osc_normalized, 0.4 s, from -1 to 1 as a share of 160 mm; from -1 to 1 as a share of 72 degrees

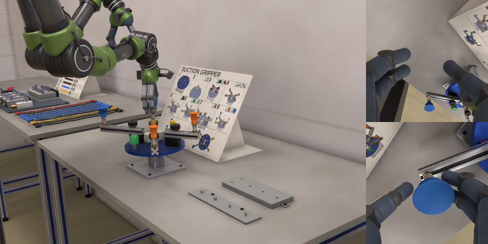R 469 145 153, -3 -8 -100, -50 -86 9, 34, tips 0 -26 145, 12 26 146, -12 25 146. L 429 348 346, 0 0 -100, 81 -58 0, 40, tips 0 29 146, 12 -28 147, -12 -28 147. Base. Camera 76 -1347 490, 31 92 -25, 94 -33 -5

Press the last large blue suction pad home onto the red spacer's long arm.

[-0.002, -0.020, 0.096, 0.055, -0.015, 0.006, 0.35, 0.000, -0.017, 0.000, 0.000, 0.017, 0.004, 0.000, 0.016, 0.005, 0.000, 0.000, 0.000, 0.000, 0.000, 0.000, 0.35, 0.000, 0.000, 0.000, 0.000, 0.000, 0.000, 0.000, 0.000, 0.000, 0.000, 0.000, 0.000]
